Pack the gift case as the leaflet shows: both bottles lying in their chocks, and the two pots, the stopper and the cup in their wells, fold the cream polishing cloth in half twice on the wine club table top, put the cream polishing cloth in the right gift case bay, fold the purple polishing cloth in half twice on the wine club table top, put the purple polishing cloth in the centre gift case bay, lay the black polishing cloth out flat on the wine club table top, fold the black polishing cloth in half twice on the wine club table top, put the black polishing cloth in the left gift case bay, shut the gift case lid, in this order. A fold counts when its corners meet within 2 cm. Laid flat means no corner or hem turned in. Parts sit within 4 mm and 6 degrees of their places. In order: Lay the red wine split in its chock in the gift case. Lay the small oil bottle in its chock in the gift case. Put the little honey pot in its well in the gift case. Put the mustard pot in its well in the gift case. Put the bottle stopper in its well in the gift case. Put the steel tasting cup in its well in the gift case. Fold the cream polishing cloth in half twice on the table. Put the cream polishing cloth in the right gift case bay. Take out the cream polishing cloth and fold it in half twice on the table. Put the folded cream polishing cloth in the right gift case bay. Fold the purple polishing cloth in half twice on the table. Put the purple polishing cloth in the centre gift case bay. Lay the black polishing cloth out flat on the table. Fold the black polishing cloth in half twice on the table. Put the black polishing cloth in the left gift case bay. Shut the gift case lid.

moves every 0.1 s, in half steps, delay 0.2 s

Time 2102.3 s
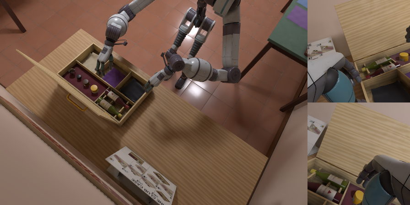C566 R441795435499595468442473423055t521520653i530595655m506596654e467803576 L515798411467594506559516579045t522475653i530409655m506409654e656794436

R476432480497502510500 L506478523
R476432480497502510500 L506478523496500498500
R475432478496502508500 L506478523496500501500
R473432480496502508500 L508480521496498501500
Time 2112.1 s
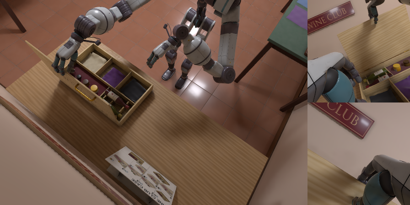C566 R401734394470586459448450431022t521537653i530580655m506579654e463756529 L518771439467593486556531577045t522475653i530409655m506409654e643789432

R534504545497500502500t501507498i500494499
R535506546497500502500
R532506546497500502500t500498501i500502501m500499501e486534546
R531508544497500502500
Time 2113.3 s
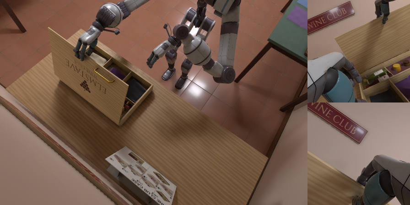C566 R420739421464580452452440436015t521540653i530576655m506576655e458780556 L518771439467593486556531577045t522475653i530409655m506409654e643789432

R529522541495500503500t500501500e500528549
R530524540495500503500
R528524539495500503500t500502500
R527528538497500502500t500503499
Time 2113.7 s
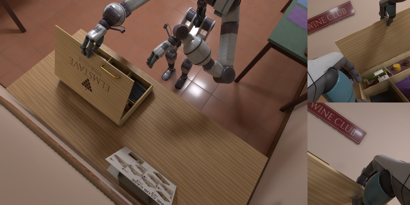C566 R427743429463578449453437438016t521540654i530575655m506575655e459787565 L518771439467593486556531577045t522475653i530409655m506409654e643789432

R527530538497500502500
R524530537495500503500
R525532536495500503500t500503499
R524534534495500503500
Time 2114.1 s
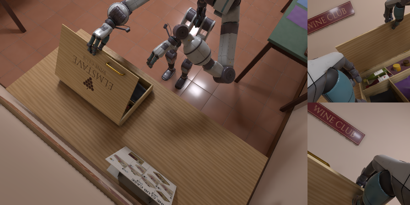C566 R433748437461575447455434440015t521540654i530575655m506575655e461794575 L518771439467593486556531577045t522475653i530409655m506409654e643789432

R526536533495500503500
R525536532493500505500
R524536530495500506500
R524538530492500506500e521532551
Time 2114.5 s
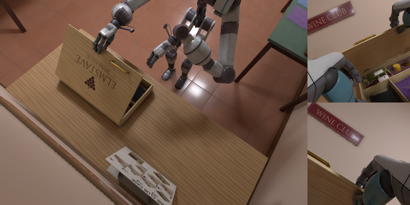C566 R438755444459572444457430443015t521540653i530575655m506575655e464801584 L518771439467593486556531577045t522475653i530409655m506409654e643789432

R521540529492500506500e525532553 Le499492496
R521544529492500506500t500503499e531534551
R520542528493500505500e536534548
R520544528493500505500e540536546
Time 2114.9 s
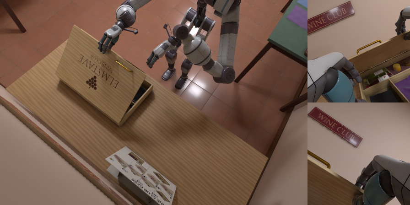C566 R443763451456567440460426447015t521540653i530575655m506575655e469808595 L518771439467593486556531577045t522475653i530409655m506409654e643789432

R518544526493500507500e543538543
R519546523491500509500t500504500e547540543
R518546522490500507500e550540540
R516550523492500506500e555540540
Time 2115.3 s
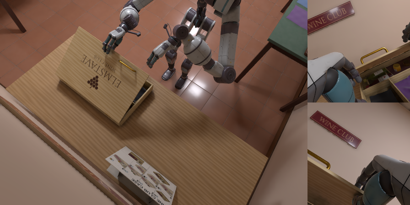C566 R447771457454562437463422450015t521540653i530575655m506575655e477816605 L518771439467593486556531577045t522475653i530409655m506409654e644788431

R514550520492500506500t501505499e557538536
R512546516492502506500e558536530
R509542513492502506500e556534524
R508538511493500505500e553532519
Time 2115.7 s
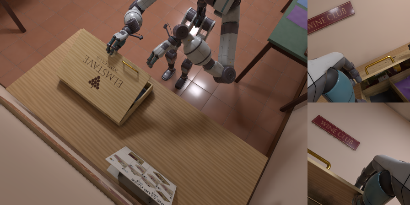C566 R451781461451556433467417455015t521540654i530575655m506575655e488824613 L518771439467593486556531577045t522475653i530409655m506409654e644788431

R507534510495500503500e549528514
R506528508495500503500
R503522505
R502516503497500502500t500504499
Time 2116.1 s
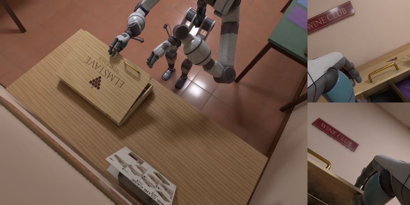C566 R453789464449551431469414459014t522541654i530575655m506575655e498830618 L518771439467593486556531577045t522475653i530409655m506409654e643788431

R501506502t500504498
hold
R499498498
hold
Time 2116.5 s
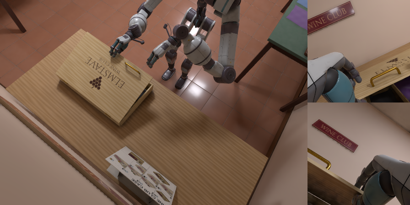C566 R453792465448549430471413461014t522541653i530575655m506575655e504833619 L518771439467593486556531577045t522475653i530409655m506409654e644788431

hold
hold
hold
L487498499502500496500
L472496498504500492500t500499500i500501500m500501500
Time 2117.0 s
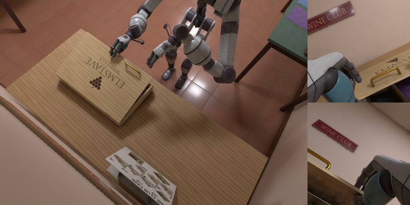C566 R453792465448549430471413461015t522540653i530575655m506575655e504833619 L518771439467593486556531577045t522475653i530409655m506409654e644788431

Rt500505499 L456494497506498488500
L450494496507498485500t500498500m500502500
L449494497507500483500t500497500i500501500m500501500
L448492495508500484500t500492499i500504499m500502499
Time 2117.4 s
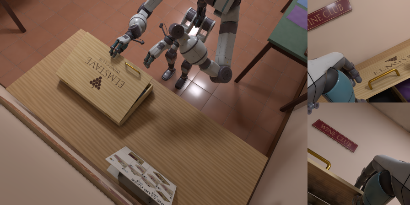C566 R453792465448549430471413461015t521540653i530575655m506575655e504833619 L512770439473596489557525578044t522474653i530410654m506410654e636786431

Rt500506500 L448492495508498484500t500498500i500502500m500502500
L448494495508498484500t500495499i500504499m500503499
Rt500506499 L448494495507498485500t499502501i500499501m500500501
L449496494507500485500
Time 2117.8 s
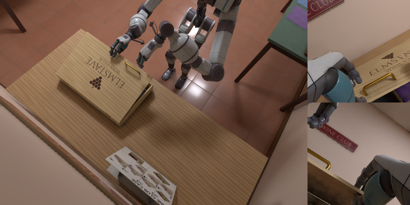C566 R453792465448549430471413461015t521540654i530575655m506575655e504833619 L502769438485599495559513580036t522469653i530413654m506412654e620781430

L453510496507500485500t500496499i500502500m500501500
L459524494506500488500t500499500i500501500m500501500
L460532496506500491500t500498500i500502500e467492509
L463530497506500491500t500495499i500503499m500502499
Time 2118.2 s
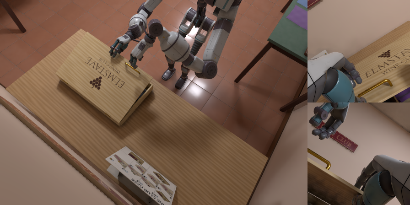C566 R453792465448549430471413461015t521540654i530575655m506575655e504833619 L492770438496600501560502580034t521468653i530414654m506413654e607775432

L467532499506500491500t500501500i500502500m500502500
Rt500506498 L473540500504500492500t500496499i500503499
L484544502502500496500t500503501i500499501m500500501
L496546501t500499500i501500500
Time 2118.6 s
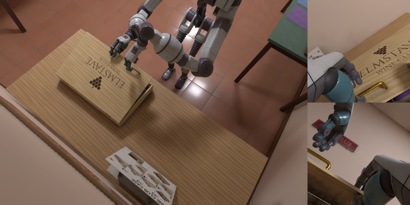C566 R453792465448549430471413461014t521541654i530575655m506575655e504833619 L485777437503600505560494580030t522466653i530416654m506415654e600774434

L503536500t500503501i500499501m500501500
L504524499
hold
hold
